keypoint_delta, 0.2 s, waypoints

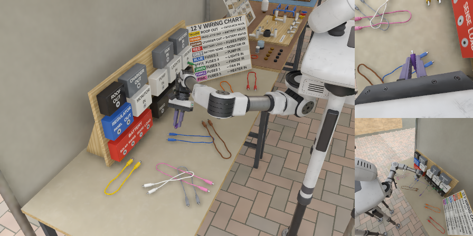R -43 949 1185, -22 87 -45, -90 0 43, 12. Base. Camera 1051, -3 61 79, 100 4 0

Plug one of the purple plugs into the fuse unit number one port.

R496500490488500505510500495 B500500500
